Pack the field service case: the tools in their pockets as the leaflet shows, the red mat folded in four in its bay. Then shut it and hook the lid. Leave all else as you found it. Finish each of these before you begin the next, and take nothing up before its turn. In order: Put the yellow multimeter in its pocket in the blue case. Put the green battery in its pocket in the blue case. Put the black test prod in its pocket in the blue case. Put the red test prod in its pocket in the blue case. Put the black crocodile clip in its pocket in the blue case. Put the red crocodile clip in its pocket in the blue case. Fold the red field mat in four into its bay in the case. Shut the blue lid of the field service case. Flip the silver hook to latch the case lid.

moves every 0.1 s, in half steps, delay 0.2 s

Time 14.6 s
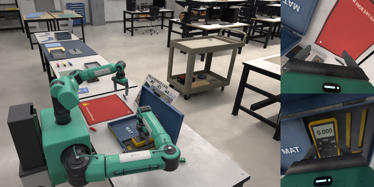C527 R507728519500600500550500414074e534678430 L463691615500600500423500563110e374665622

R500500496
R501504497
R502506499
R501508497
R499506498
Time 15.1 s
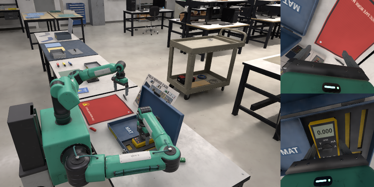C527 R508729518500600500550500414074e535678429 L463691615500600500423500563110e374665622

R499504498
R498502501
hold
R499502498
hold
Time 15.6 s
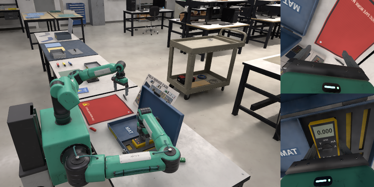C527 R508730519500600500550500413074e535679429 L463691615500600500423500564110e374665622

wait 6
R499504498500500500514
R499504498500500500510
hold
hold
hold
hold
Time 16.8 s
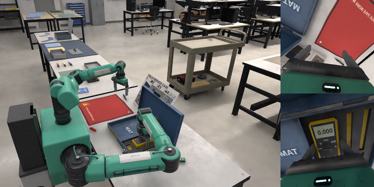C527 R508731519500600500550500413083e535679430 L463691615500600500423500563110e374665622

R500478496
R500456496
R500444496e498466501
R498450497
R499468498
hold
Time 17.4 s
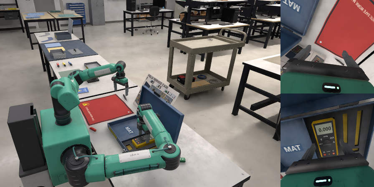C527 R508722518500600500550500413084e535675429 L463691615500600500423500564110e375665622

hold
hold
R498498497
R501496494500500500497
R510486479500504500507
R523474462500508500493
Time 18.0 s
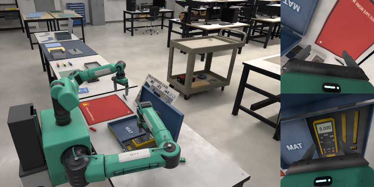C527 R508719518500600500550500413081e534673430 L463691615500600500423500564110e375666622

R539470442500510500500
R551472427500514500494
R558482420500520500500
R561492421500524500494
R566500422500526500500
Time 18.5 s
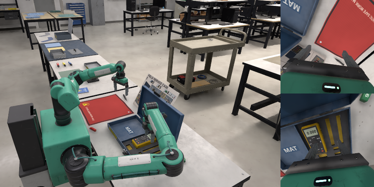C527 R518713505500600500541500409068e536671417 L463691615500600500423500564110e375666622

R571502421500526500493e493502419
R573502429500526500500
R573504439499526498496
R575516454499526498500
R579522468500524500497
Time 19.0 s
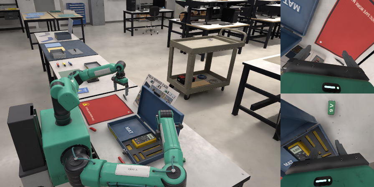C527 R539714484500600500515500401051e534672391 L463691615500600500423500563110e374665622

R576528482500522500500
R572532494499518498500
R556528502499514498500
R538518504499510498500
R520508501
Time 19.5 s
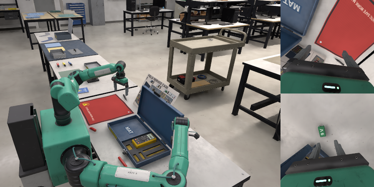C527 R557721480499600500498500400048e534675390 L463691615500600500423500563110e375665622

R504500500502500499503
hold
hold
hold
R499500498500500500496
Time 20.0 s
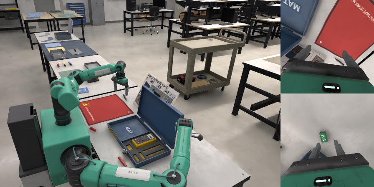C527 R561723480500600500495500400048e534676391 L463691615500600500423500564110e374665622

hold
hold
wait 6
R501504502
R506512506500498500500
R511520510500496500500
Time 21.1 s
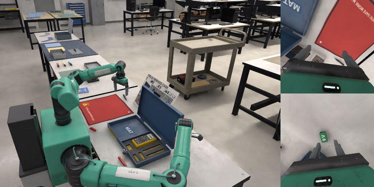C527 R561723480500600500495500400046e535677392 L463691615500600500423500563110e375665622

R514524510500496500503
R509528506
R503528501502498499494
R501526497
R500524496
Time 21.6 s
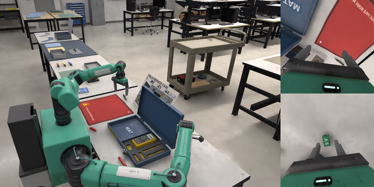C527 R564729483500600500497500400049e535679394 L463691615500600500423500563110e375665622

R499518498
R497510499
R497504499
R499500498500500500503
hold
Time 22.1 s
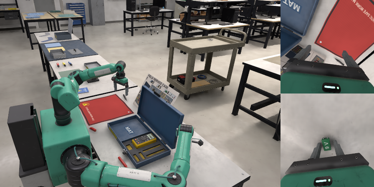C527 R564735483500600500498500400043e535682394 L463691615500600500423500563110e374665622

R499498498500500500496
hold
hold
R499498498500500500497
hold
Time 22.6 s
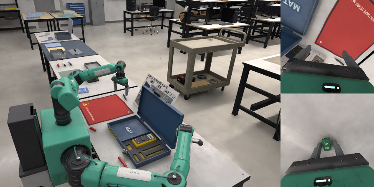C527 R564735483500600500498500400042e535682394 L463691615500600500423500563110e374665622

R498498497500500500497
hold
R499500498500500500497
hold
R499498498500500500497
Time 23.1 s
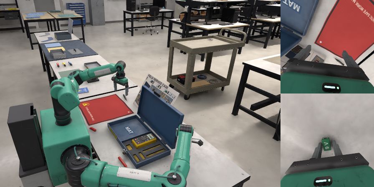C527 R564735483500600500498500400036e535682394 L463691615500600500423500563110e374665622

hold
R499498498502500499497
hold
R499498498500500500497
hold
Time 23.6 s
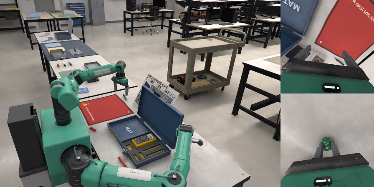C527 R564735483500600500498500400027e535682394 L463691615500600500423500563110e374665622

R499498498500500500497
hold
R498498497500500500497
R498498497500500500497
hold
R499498498500500500497
hold
R499494498
R500476496
R497454492e501474497 Le503500501
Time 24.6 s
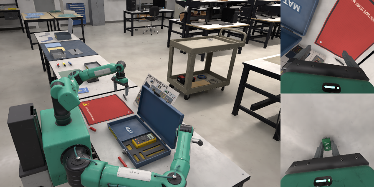C527 R564735483500600500498500400025e535682394 L463691615500600500423500563110e374665622

R486442490502508499500
R470442486500516500500
R447450480500522500500
R424458475500528500500
R411466476500530500500
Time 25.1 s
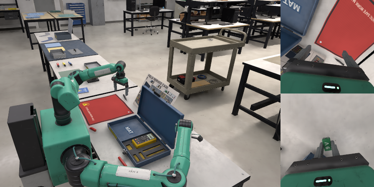C527 R561724481500600500492500400025e535676392 L463691615500600500423500563110e374665622

R407474484500530500500
R410488493499532503500
R417498503499532503500
R421502515501530502500 L499498498
R422500526500530500500e508490531
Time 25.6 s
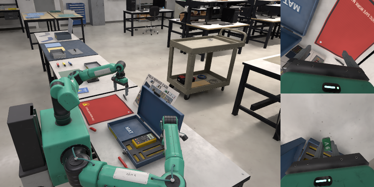C527 R538716477501600500465500406025e533673384 L463691614500600500423500563110e375665622

R419498537500532500500
R419498545500532500500
R418498546501530502500
R418498546501530502500
R416498544500530500500
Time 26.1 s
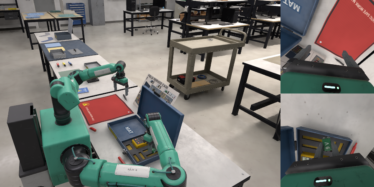C527 R517716485501600500439500421025e535671394 L463691615500600500423500563110e374665622

R418498543500530500500e502484574
R419504545501528502500
R421510548501524502500
R438518540500518500500
R460526530500514500500
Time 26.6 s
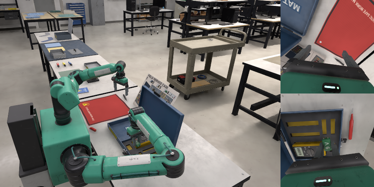C527 R495717498500600500419500441025e536668415 L463691615500600500423500563110e374665622

R480530517
R493530507
R497518499
hold
hold
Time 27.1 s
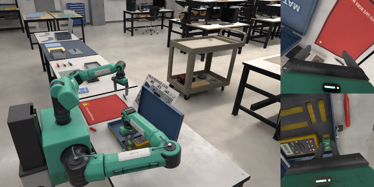C527 R485724505500600499413500450025e535670427 L463691615500600500423500563110e375665622

hold
R501498497
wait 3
R499506498
R499514498
R499518498
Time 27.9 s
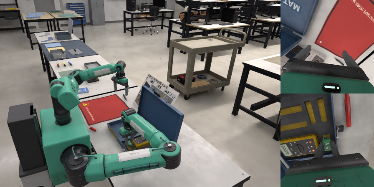C527 R485725505500600500414500450025e535671427 L463691615500600500423500563110e374665622

R500516500
R500514500
R501510497
R500508496
R498506497
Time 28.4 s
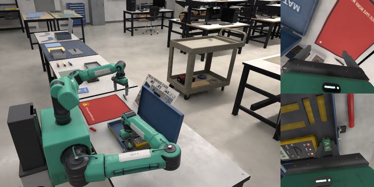C527 R485730506500600499414500450025e535674428 L463691615500600500423500563110e374665622

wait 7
R496504498
R495504496
R495506496
hold
R495506496500500500497
hold
hold
R495506496500500500497
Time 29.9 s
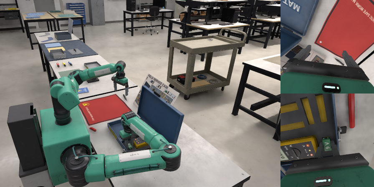C527 R485731506500600500413500450025e535674427 L463691615500600500423500563110e374665622

hold
hold
R495506496500500500506
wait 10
R495490496 L495498510500494500496
R495470496e498480501 L493498526500486500489
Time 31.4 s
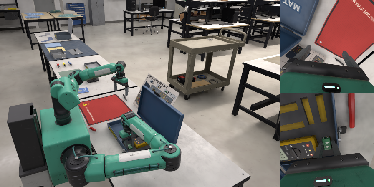C527 R485731506501600500413501450030e535674427 L463691615500600500423500563110e374665622

R496452498 L491498539500478500500
R497448492 L494500546500474500493
R495452474 L496506553500472500500
R493458452 L494510554502472499493
R487472439500498500500 L494512554502472499500
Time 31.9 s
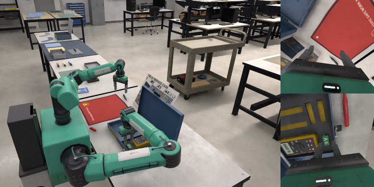C527 R484721504501600500414501450031e535669427 L461692625500600499413500549092e373666622

R482486435 L496514553501472502493
R479498430498494501500 L500518555501474502500
R480504427498492501500 L502520556502474499493e507498500
R480508432500492500500 L500520555502472499500
R481512441500492500504e501506457 L498520553502472499492
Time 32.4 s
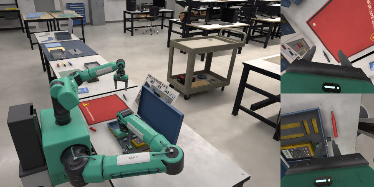C527 R480716488500600500415500447031e535666415 L461696640500600499403500525071e373667622

R487520458 L500524552502472499500
R493528474498498501500 L502526551502472499491
R496530483 L506536551500472500500
R498526489 L509544551500472500491
R498514494 L509550551502472499500
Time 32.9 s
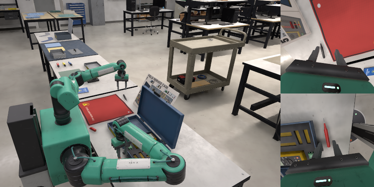C527 R477722476500600500418500443035e536669405 L461704655500600499400500498054e375668623

L509554551503474501493
R499500498500500500503 L507550545503476501500
L505544537502478499497
R498498497500500500497 L506532527502484499500
R498498497 L505524518500490500500
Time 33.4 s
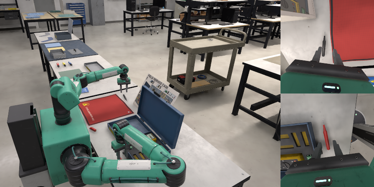C527 R477725475500600500418500443038e536671404 L464718669500600500404500473035e382671623

L504512510502494499500
L501502502502498499500
hold
hold
R499498498500500500503
hold
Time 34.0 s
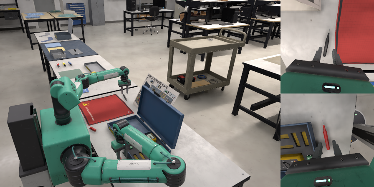C527 R477725475500600500418500443035e536671404 L465723673500600500406500467035e386672623

R499498498502500499497
hold
hold
hold
R501500497
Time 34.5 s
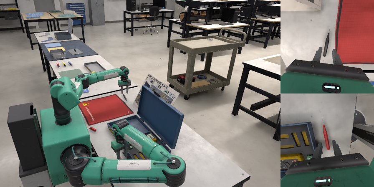C527 R477724475501600500418500443035e536671404 L465723673500600500406500467035e386672623

hold
R501500497500500500503
R499500498
R499500498500500500497 L499496498
hold
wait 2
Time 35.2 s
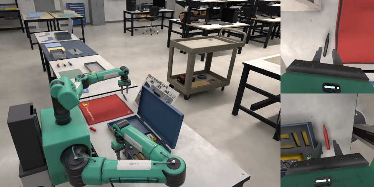C527 R477725475500600500418500443035e536671404 L465723674500600500406500467035e386672623

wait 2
R499498498500500500503
hold
R499498498500500500497
hold
R499504498501500502497 L501500497500500500503
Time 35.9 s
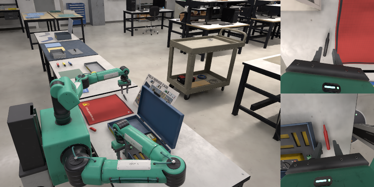C527 R477725476500600500418500443038e536671404 L465723674500600500406500467035e386672623

R499510498 L500510500
R499518498 L501520502500500500494
R498524501 L499528503
R498528501500500500496 L498534504500500500497
R500530500 L498538504
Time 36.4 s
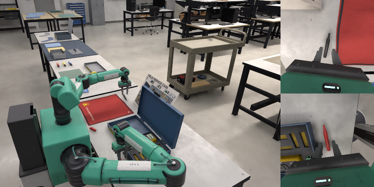C527 R477729476499600500418499443032e536674404 L465727674500600500406500467032e387674623

R501528497 L499532503
R499520498 L499520503
R499510498 L500508500
R499504498
hold
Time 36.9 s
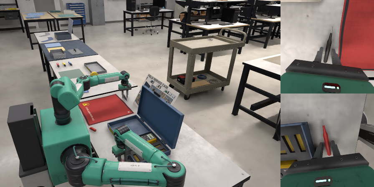C527 R477735476500600500418499443028e536679405 L465735676500600500406500467029e388676623

hold
R499498498502500499497 L499496498500500500497
hold
R499498498500500500497 L499498498500500500497
hold
R501500497500500500497 L498496497500500500497
